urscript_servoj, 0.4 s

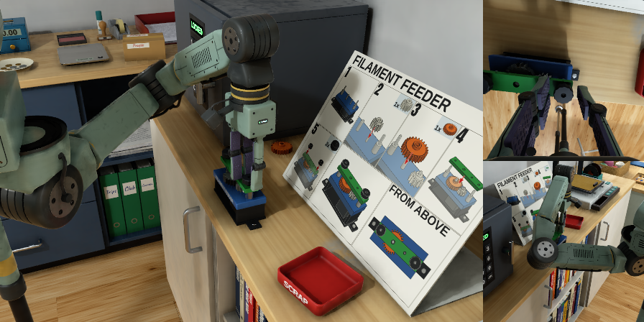R joints -51 96 55 119 66 116 94, 583 -41 960, 0 -1 -100, 19 -98 1, 38. Torso joints 557. Base. Camera 343 -724 1405, 27 82 -50, 95 -31 0
servoj([-0.8883, 1.6682, 0.9618, 2.0707, 1.1485, 2.0302, 1.6349])
rq_move(175)
set_torso([0.557])
set_base([0.000, 0.000, 0.0000])

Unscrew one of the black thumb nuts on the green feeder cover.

servoj([-0.8887, 1.6696, 0.9633, 2.0695, 1.1472, 2.0296, 1.7580])
